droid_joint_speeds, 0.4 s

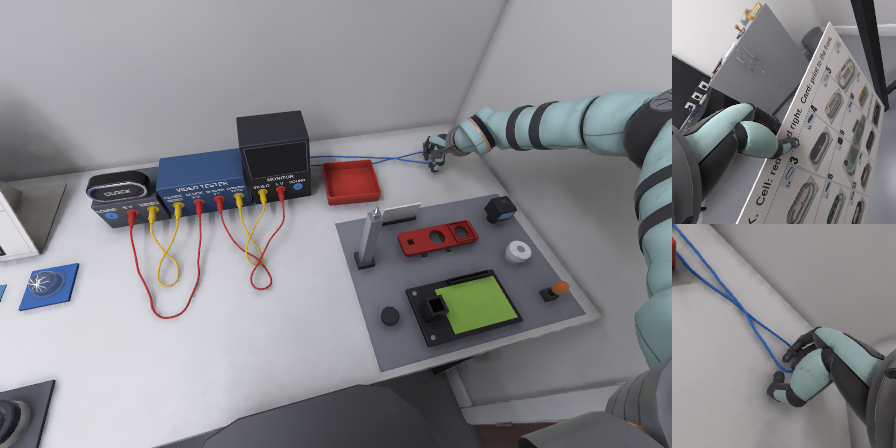R joints 89 65 -117 68 -92 18 -147, 635 -410 797, 1 5 -100, 100 -7 0, 8, tips 14 25 90, 15 55 91, 6 36 63. L joints -66 15 47 106 55 -47 56, -128 631 767, 0 -1 -100, 0 -100 1, 0, tips 21 -40 103, 18 -48 105, 5 -42 102. Torso joints 210. Base. Head -14 46. Camera 152 -19 1321, 55 -17 -82, -24 -97 4

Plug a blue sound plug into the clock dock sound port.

[-0.01, 0.00, 0.00, 0.00, 0.00, -0.01, 0.01, 0.98, 0.000, 0.012, 0.002, 0.001, -0.013, 0.001, 0.000, 0.000, 0.000, 0.00, 0.00, 0.00, 0.00, 0.00, 0.00, 0.00, 1.00, 0.000, 0.000, 0.000, 0.000, -0.002, 0.000, 0.000, 0.007, -0.004, 0.000, 0.000, 0.000, 0.000, 0.00, 0.00]
